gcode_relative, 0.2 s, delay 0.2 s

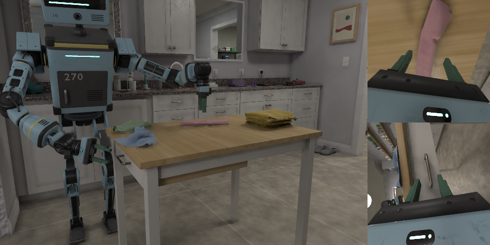R 576 21 688, 64 74 -19, 1 -26 -97, 42. L 515 537 846, 0 0 -100, -94 34 0, 79. Base. Camera 1630 -150 1017, -87 45 -18, 46 89 -1

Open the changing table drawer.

T1 G91 G1 X11.5 Y14.6 Z-3.4 A0.2 B-0.1 C0.1 S36.9
